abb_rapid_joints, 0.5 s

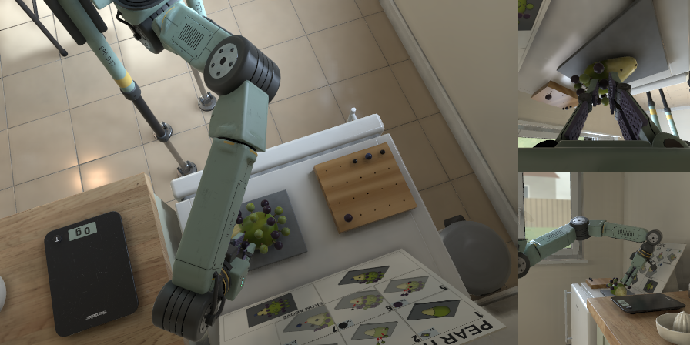R joints -9 117 112 71 62 111 4, 733 -136 939, -23 46 -85, -84 -53 -6, 16. Torso joints 619. Base. Camera 861 -132 1699, -30 14 -94, 59 81 -6
MoveAbsJ [-9.3,117.2,112.0,71.2,62.2,111.1,3.7], vmax, fine, tool0;
g_MoveTo 15.8;
Set_torso [619.2];
Set_base [0.0,0.0,0.0];

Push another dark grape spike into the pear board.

MoveAbsJ [-10.0,117.1,112.1,73.1,62.4,110.2,2.6], vmax, fine, tool0;
g_MoveTo 11.2;
Set_base [-0.1,0.0,0.0];
